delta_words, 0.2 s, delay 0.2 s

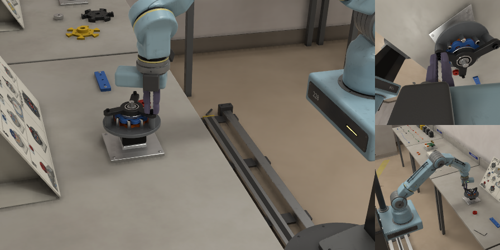R -58 627 1174, 0 100 0, -100 0 8, 7. Base. Camera 743, 1 49 87, 100 -2 0

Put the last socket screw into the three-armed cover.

R down 1 near 2 cw 25 close 2
